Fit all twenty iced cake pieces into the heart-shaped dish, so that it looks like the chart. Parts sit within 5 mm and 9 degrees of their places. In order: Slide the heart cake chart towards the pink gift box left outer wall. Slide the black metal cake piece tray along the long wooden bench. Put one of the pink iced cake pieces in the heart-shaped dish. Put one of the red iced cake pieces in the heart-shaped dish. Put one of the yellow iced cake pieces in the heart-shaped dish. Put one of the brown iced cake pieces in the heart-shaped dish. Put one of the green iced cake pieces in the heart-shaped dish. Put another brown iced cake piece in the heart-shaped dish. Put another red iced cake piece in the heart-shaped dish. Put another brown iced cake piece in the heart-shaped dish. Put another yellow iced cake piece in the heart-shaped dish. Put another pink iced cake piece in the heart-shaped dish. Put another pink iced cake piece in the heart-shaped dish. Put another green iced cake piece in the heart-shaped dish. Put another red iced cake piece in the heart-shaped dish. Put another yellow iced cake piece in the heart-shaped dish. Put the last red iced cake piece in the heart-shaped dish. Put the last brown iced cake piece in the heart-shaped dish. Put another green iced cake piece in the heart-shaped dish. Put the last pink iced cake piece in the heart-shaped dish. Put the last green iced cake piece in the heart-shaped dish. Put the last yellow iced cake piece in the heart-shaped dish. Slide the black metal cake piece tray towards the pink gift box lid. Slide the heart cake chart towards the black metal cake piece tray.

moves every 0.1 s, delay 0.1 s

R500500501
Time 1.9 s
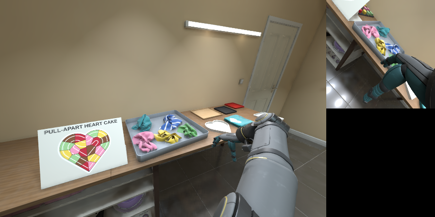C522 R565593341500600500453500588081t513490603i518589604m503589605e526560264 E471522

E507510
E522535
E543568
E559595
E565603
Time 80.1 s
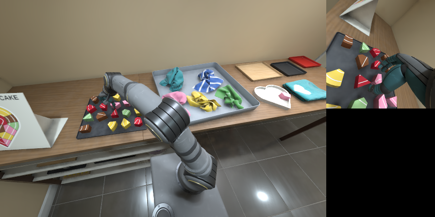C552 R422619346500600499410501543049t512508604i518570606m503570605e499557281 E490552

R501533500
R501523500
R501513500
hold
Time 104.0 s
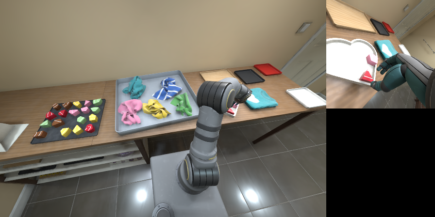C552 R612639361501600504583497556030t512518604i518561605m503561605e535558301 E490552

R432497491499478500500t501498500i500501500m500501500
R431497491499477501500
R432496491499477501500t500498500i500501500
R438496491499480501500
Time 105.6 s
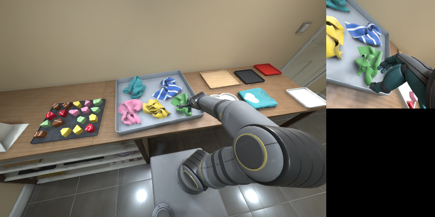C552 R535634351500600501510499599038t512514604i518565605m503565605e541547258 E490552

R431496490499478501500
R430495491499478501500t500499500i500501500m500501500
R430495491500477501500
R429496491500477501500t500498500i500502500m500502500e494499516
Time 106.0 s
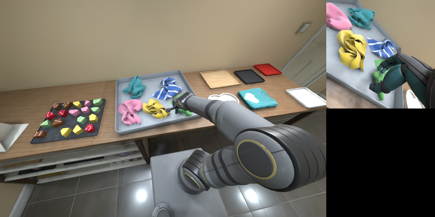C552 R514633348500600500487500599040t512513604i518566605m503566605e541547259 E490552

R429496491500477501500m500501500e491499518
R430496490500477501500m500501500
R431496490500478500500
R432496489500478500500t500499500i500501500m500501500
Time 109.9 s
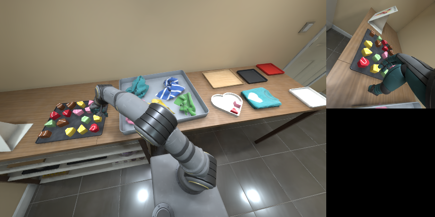C552 R410627335500600499404500527050t512508604i518570605m503570605e491561281 E490552

B504564499
B504568500
B504569499
B504567499
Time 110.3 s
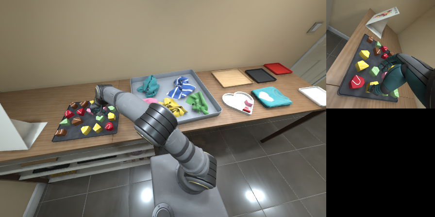C552 R410627335500600499404500527050t512508604i518570605m503570605e492561281 E490552

B504562499
B504555500
B503547500
B502536500
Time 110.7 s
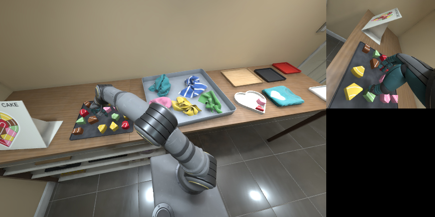C552 R410627336500600500404501527050t512508604i518570605m503570605e493561281 E490552

B501523500
hold
hold
hold
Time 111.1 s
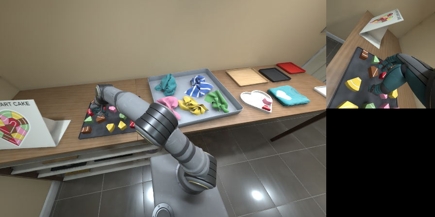C552 R411627336500600500404501527050t512508604i518570605m503570605e494561281 E490552

hold
hold
hold
hold
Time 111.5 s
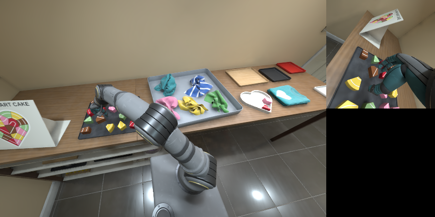C552 R410627335500600499404500527050t512508604i518570605m503570605e492561281 E490552

R501503500
R500509499
R499519498
R498529497
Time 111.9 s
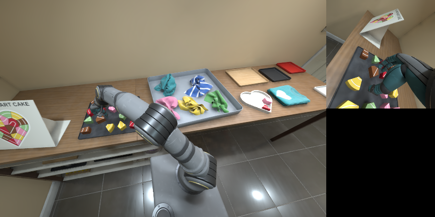C552 R410629335500600500404500527050t512508604i518570605m503570605e492561281 E490552

R498540496500499500500
R498546497
R500547498
R501544500
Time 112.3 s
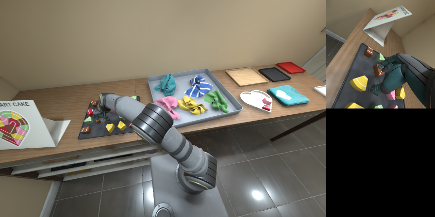C552 R409641334501600500403501526050t512508604i518570605m503570605e490563283 E490552

R501535500
R501525500
R501514500
hold
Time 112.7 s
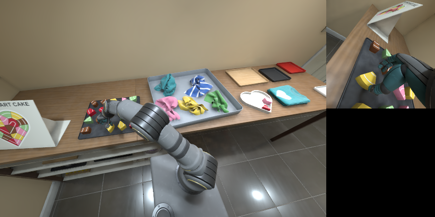C552 R409651334501600500403501526050t512508604i518570605m503570605e488567286 E490552

hold
hold
R501500500
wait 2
R501500501
R500502501
R500505501
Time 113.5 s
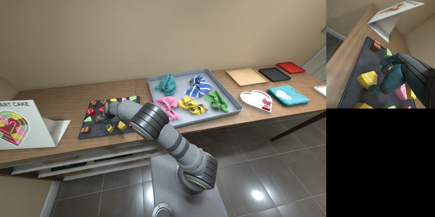C552 R409653334500600500403500526050t512508604i518570605m503570605e488567287 E490552

R499509501500500501500
R499512501
R499513501
R500513501
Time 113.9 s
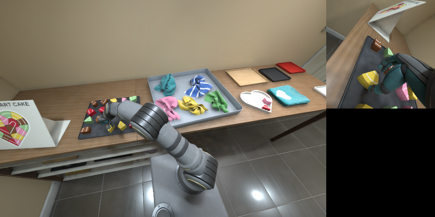C552 R409655334500600500403500526050t512508604i518570605m503570605e487568288 E490552

R500513501
R500510501
R500507500
hold
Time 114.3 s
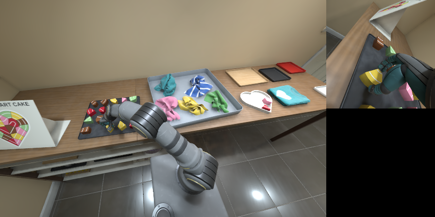C552 R408659334500600500403500526050t512508604i518570605m503570605e486570289 E490552

R501502500
hold
hold
hold
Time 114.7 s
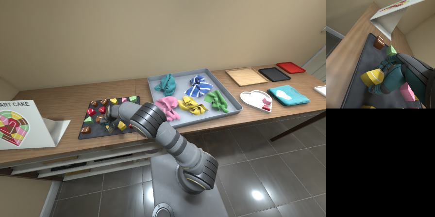C552 R408660334500600500403500526050t512508604i518570605m503570605e486571290 E490552

Rt501504500i500497500m500497500
Rt501506500i500495500m500495500
hold
Rt500505500i500495500m500495500
Rt500504500i500495500m500495500
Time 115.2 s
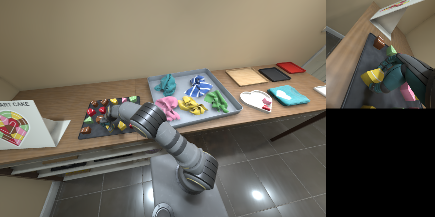C552 R408660334500600500403500526041t513513604i518566605m503566605e486571290 E490552

Rt500499500i499500500m500495500
Rt500502500i499498500m501500500
Rt500506499i500497499
hold
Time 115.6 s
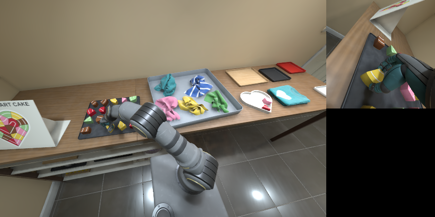C552 R408660334500600500403500526039t513512604i517564606m504564605e486571290 E490552

Rt500507499i500496499m500498499
hold
Rt501505500
hold
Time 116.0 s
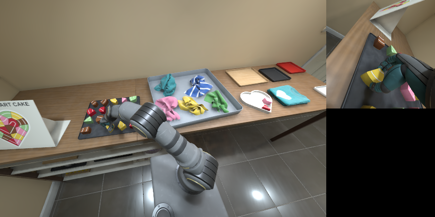C552 R408660334500600500403500526038t513514604i518564605m504564605e486571290 E490552

hold
R501495501
R501490501
R501480501
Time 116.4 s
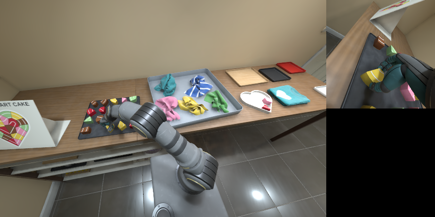C552 R408660334500600500403500526038t513513605i518564605m504564605e486571290 E490552

R501471500e503489487
R501461500
R501454499
R501449500
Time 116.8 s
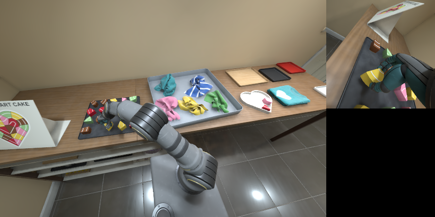C552 R408651334499600500403500526038t513513605i518564605m504564605e487568287 E490552

R501448500
R501451501
R501456501
R501466501
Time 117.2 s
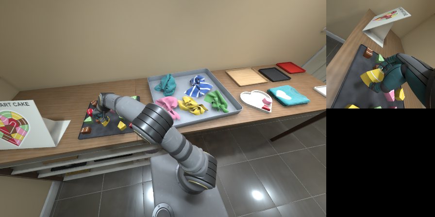C552 R408636334499600500403499526038t513513605i518564605m504564605e490563283 E490552

R501475501
hold
hold
hold
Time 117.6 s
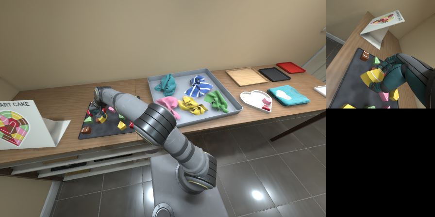C552 R408629334499600500403500526038t513513605i518564605m504564605e492561281 E490552

hold
hold
B500499500
R501499500 B500496500
B501491500
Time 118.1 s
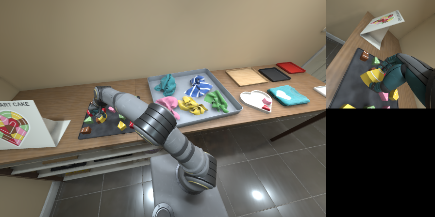C552 R408628334500600500403500526038t513513605i518564605m504564605e492561281 E490552

B501486500
B501481500
B501476500
B501471500
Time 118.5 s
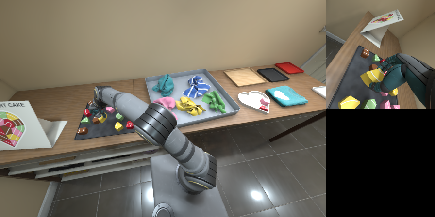C552 R408628334500600500403500526038t513513605i518564605m504564605e491561281 E490552

B502466500
B502462500
B502458500
B502453500
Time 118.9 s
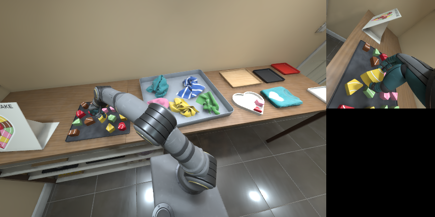C552 R408628334500600500403500526038t513513605i518564605m504564605e490561281 E490552

B503449500
B503445500
B503442500
B503438500
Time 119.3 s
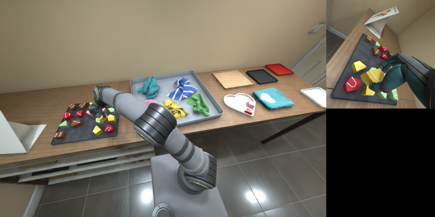C552 R408628334500600500403500526038t513513605i518564605m504564605e489561280 E490552

B504435500
B504432499
B504430499
B503428500
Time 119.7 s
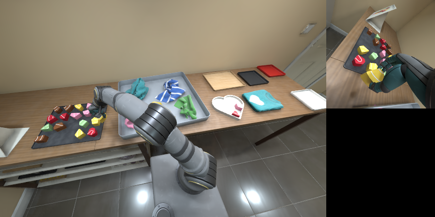C552 R408628334500600500403500526038t513513605i518564605m504564605e489561280 E490552

B504425500
B504423500
B504422500
B504421500
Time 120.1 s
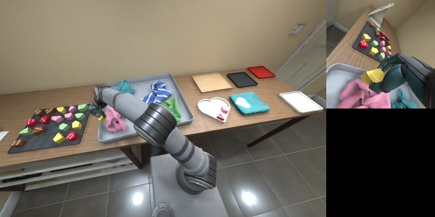C552 R408628334500600500403500526038t513513605i518564605m504564605e488561280 E490552

B504420500
B504420500
B504420500
B504420500
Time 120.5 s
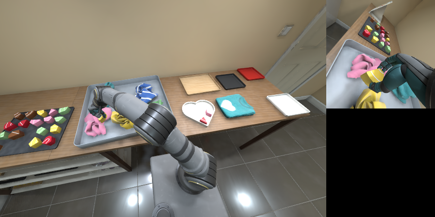C552 R408628334500600500403500526038t513513605i518564605m504564605e488561280 E490552

B504420500
B504421500
B504422500
B504423499
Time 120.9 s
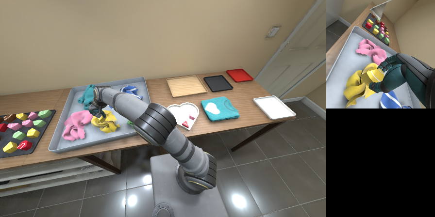C552 R408628334500600500403500526038t513513605i518564605m504564605e488561280 E490552

B504425499
B504427500
B504429500
B504431500
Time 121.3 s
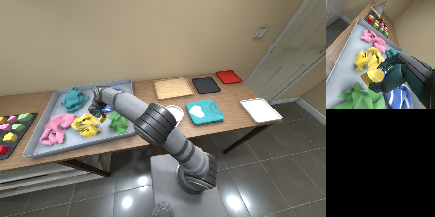C552 R408628334500600500403500526038t513513605i518564605m504564605e488561280 E490552

B503435500
B503438500
B503441500
B503444500
